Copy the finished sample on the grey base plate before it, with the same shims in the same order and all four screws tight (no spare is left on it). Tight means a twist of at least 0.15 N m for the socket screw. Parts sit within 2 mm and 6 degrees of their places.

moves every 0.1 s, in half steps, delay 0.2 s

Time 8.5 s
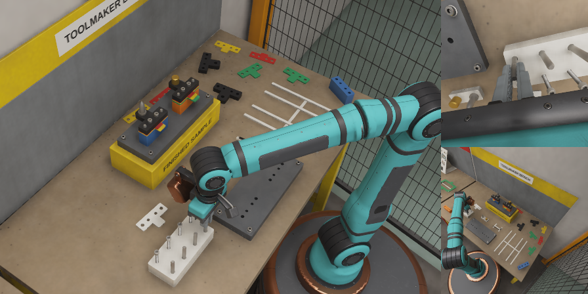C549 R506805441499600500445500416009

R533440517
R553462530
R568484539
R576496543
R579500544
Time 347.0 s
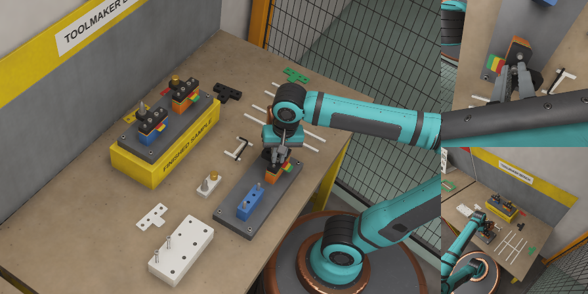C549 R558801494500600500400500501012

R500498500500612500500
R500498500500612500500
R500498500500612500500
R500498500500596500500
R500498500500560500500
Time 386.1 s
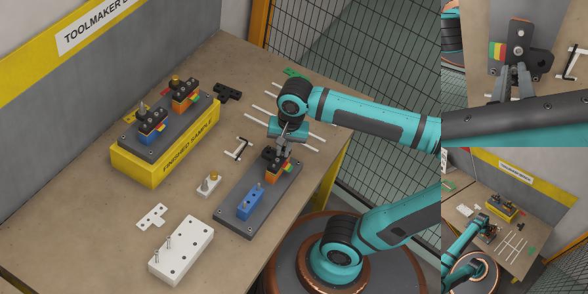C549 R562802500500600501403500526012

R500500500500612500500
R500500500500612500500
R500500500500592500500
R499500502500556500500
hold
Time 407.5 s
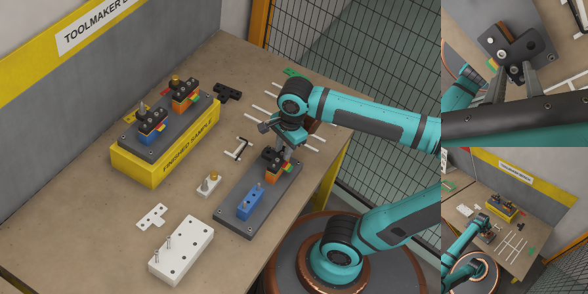C549 R562802500500600500442500582022

R500488500
R497476500
R492458504498498503500
R486452510493494507500
R476464520486488512500
R467480528481484516500
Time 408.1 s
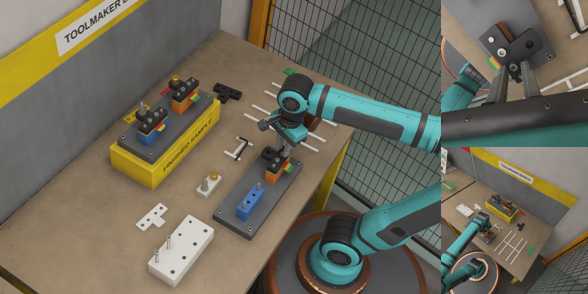C549 R561798500500600500442500582022

R459492534477480520500
R457496537475480521500
R456496539475478523500
R455498540475478524500
R454498538475478526500
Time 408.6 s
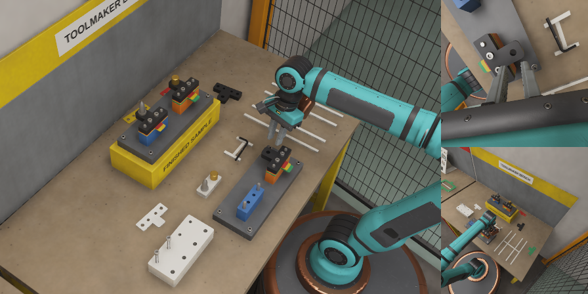C549 R554793506489598485432503574022

R455496540474480525500
R455494539473480524500
R455496539475478523500
R456508538475478524500
R461524535476480524500
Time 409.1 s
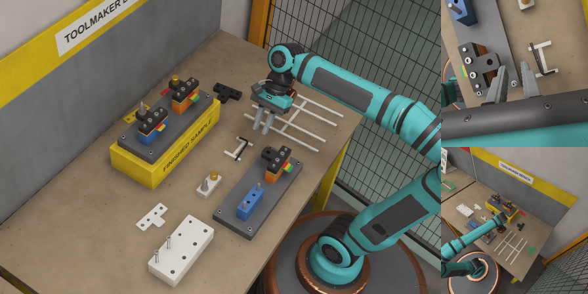C549 R544793515476590463420504560022

R472550527480486517500
R487572517488490512500
R495582507
R500576500
R501564497500500500500
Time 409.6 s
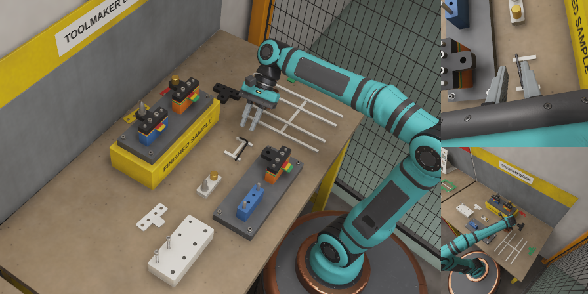C549 R536801522469578445413500549022

R502550499
R502534499
R502522499
hold
hold
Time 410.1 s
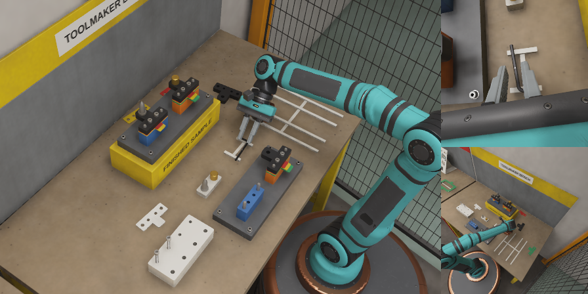C549 R536814523469577444412500548022

hold
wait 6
R504502498
R506506499
R506510499
R504512500
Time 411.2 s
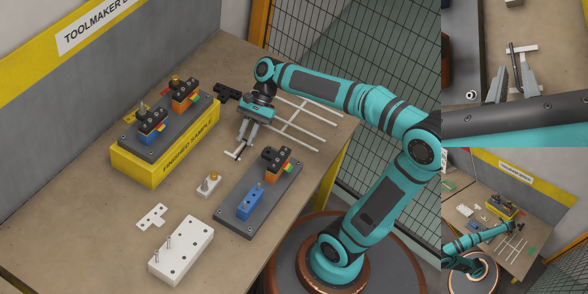C549 R536816523469577444412500548022

R502512499
R502512499
R502510499
R502510499
R502510499
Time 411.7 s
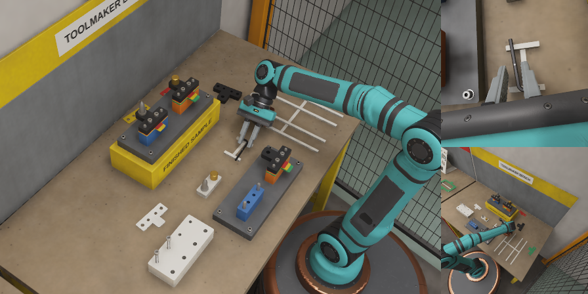C549 R536819523469577444412500548022

R502510499
R500510500
R500508500
hold
hold
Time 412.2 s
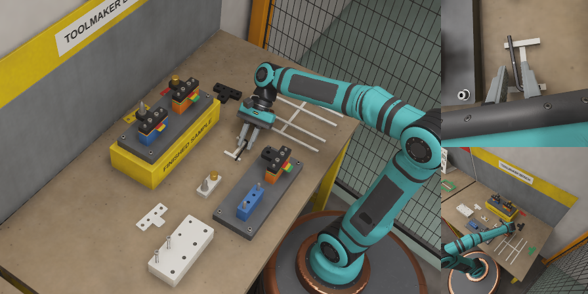C549 R536822523469577444412499548022

hold
hold
R502500499
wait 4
R501498497500500500478
hold
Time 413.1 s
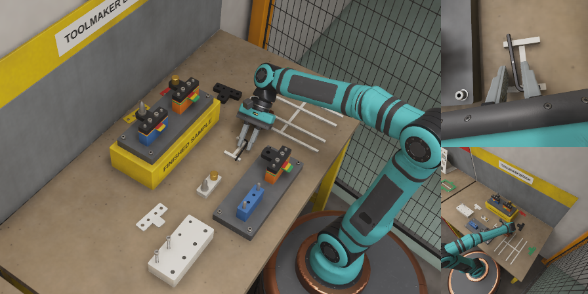C549 R536822523469577444412500548022

hold
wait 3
R502494499
R502488499
R502484499
R502482499
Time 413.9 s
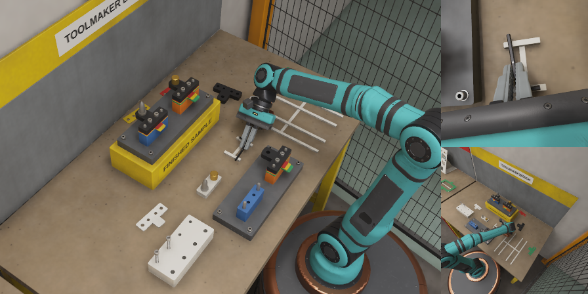C549 R536822523469577444412500548006

R502482499
R500482500
R502482499
R502482499
hold
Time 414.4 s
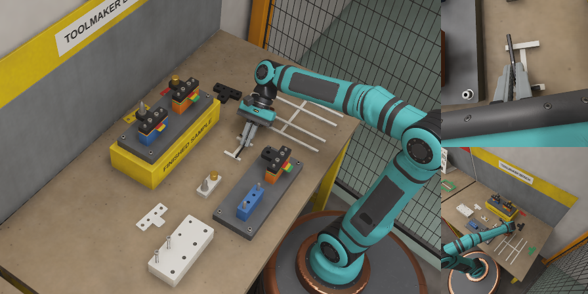C549 R536819523469577444412500548006

hold
hold
hold
R502486499503498501500
R502472499
R503454501508496502500
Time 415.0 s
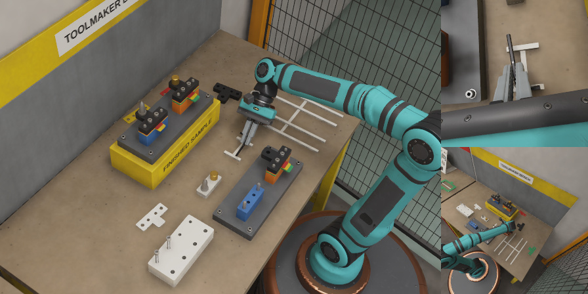C549 R536817523469577444412500548006

R503440501511494503500
R502420495515490503500
R501410488518486504500
R497416477523482506500
R493434466528480507500
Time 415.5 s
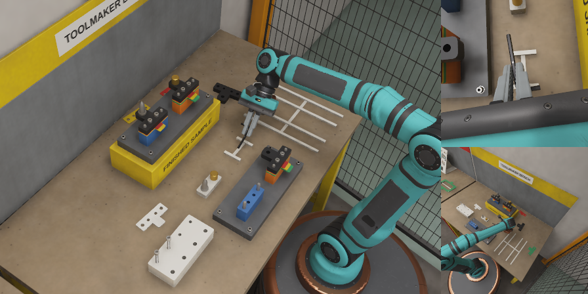C549 R537805523471581449410495543006

R488456455530478509500
R485472448531478509500
R483482444530478509500
R483488442529480508500
R482490443529480509500
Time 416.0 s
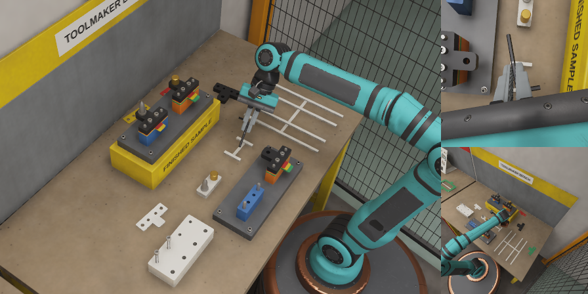C549 R534793514473589463405482526006

R482490442531478510500
R483490442530478509500
R481490442531478509500
R480490441531480508500
R479490442530478509500
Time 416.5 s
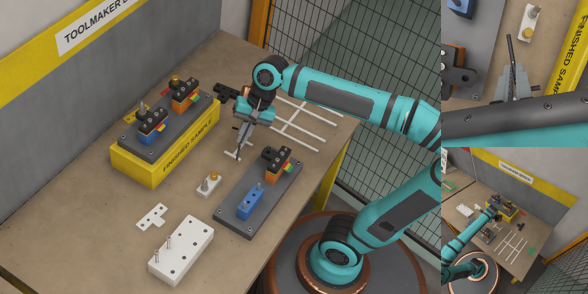C549 R530792501472594481404473504006

R480488439530478509500
R481490440529478508500
R480490439529480510500
R480490440529478509500
R483488439529478509500
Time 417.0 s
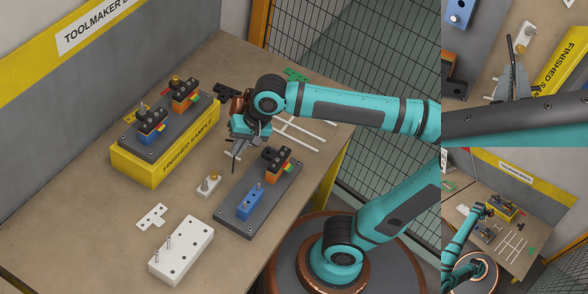C549 R525790488469595499407469481006

R484488439529478508500
R482488441529478508500
R479488444531478510500
R475486443531478509500
R475486443529478508500
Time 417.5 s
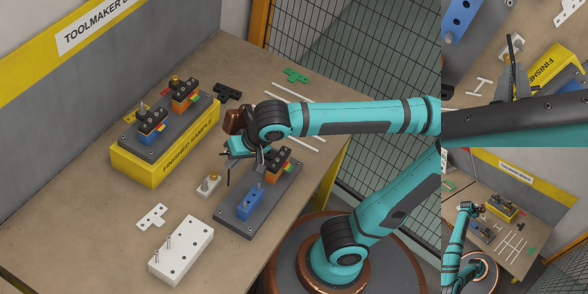C549 R521787475462591515414470459006

R474488441530478508500
R474488441529478507500
R475488438529478508500
R478488440530478508500
R479490441530478507500
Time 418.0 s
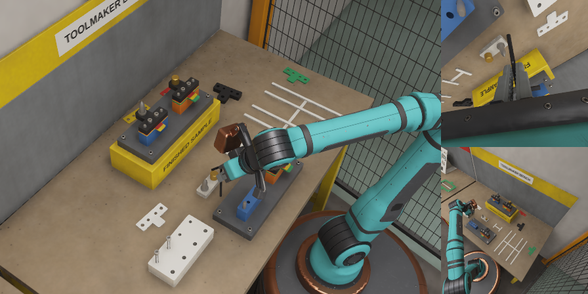C549 R515785462453583529424478439006

R480490441530478509500
R480488441530478510500
R480488437529478508500
R479502439528480508500
R482520445526482507500
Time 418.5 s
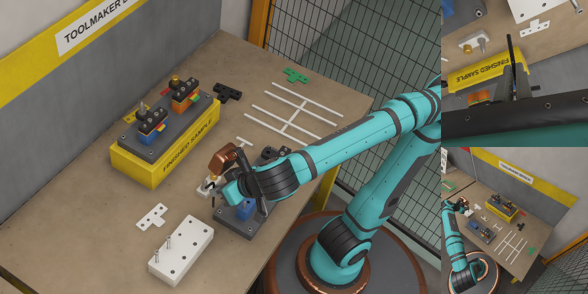C549 R510783449442572538437490423006

R488542464519488506500
R495556479
R500558493
R502552496500498500500
R504538499
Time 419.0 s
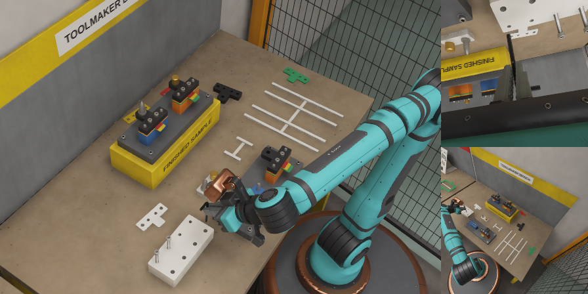C549 R506790440436564543445500417006

R504524499
R504512499
hold
R503500501
hold
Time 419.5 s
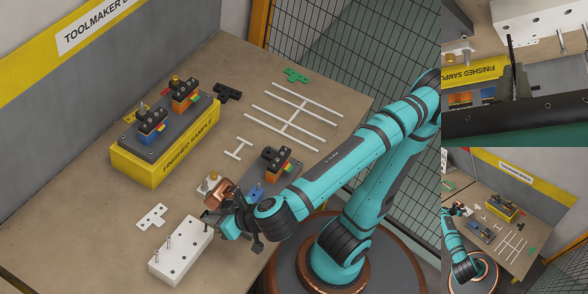C549 R507797440435564542445500416006

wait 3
R503502501
R502506503
R501510502
R503510501
R502508499
R502508499
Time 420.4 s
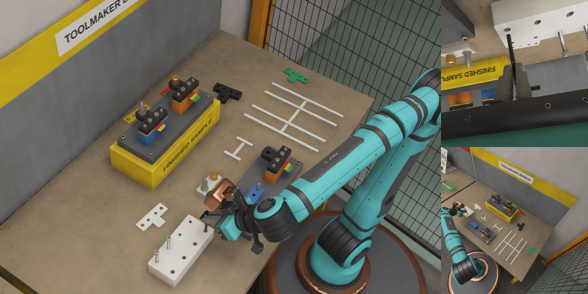C549 R507799441435564542445500416006

R502508499
R503508501
R501508502
R501510502
R501510502
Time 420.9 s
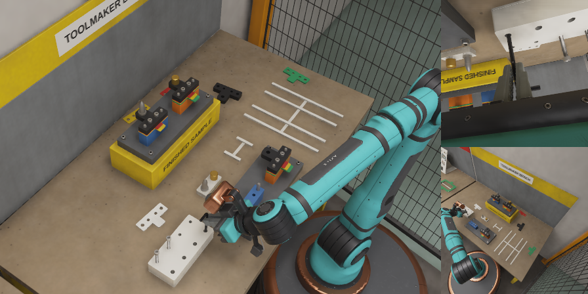C549 R507801440435564542445500416006

R502510499
R503508501
R503510501
R503508501
R502508499
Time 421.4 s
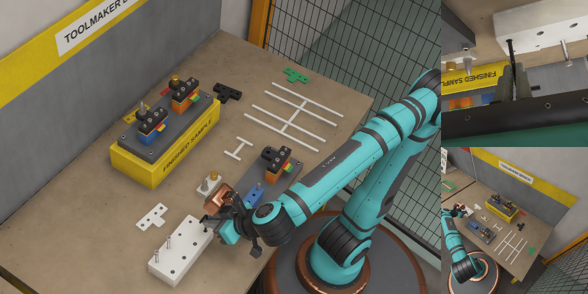C549 R506804441435564542445500416006

R502508499
R502508499
R502510499
R502510499
R503510501
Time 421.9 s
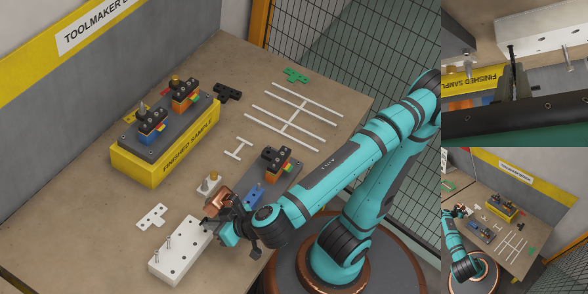C549 R506806441435564542445500416006

R501510502
R501510502
R503510501
R503508501
R503508501
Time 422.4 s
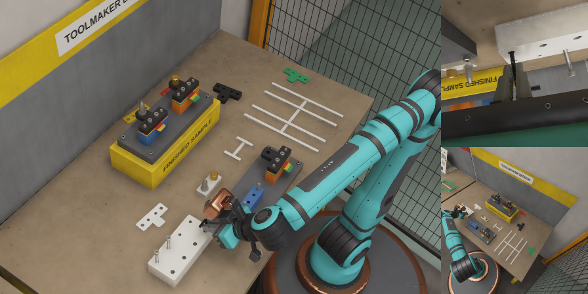C549 R506809441435564542445500416006

R502510499
R502498499
hold
hold
hold
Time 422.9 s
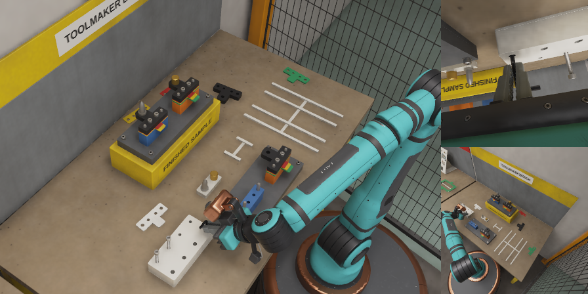C549 R507810441435563542445500416006

hold
hold
R503498501500500500520
hold
hold
hold
